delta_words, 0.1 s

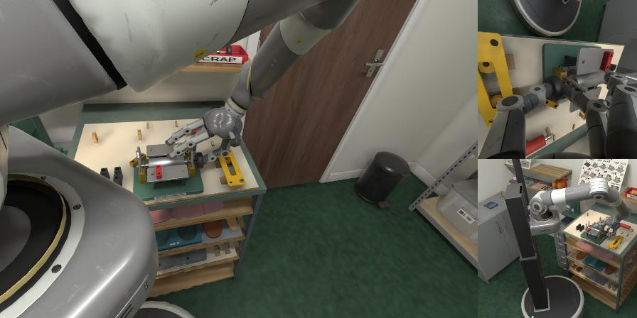R -53 483 540, -47 87 -14, -83 -49 -26, 12, tips 0 -21 175, 30 95 177, 0 14 178, -30 94 176. Base. Camera 1374, 9 66 74, 99 -13 0

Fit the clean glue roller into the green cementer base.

R left 1 down 4 away 1 tipleft 1 close 12t500527487i500500500m500457472r500500500 B500500500
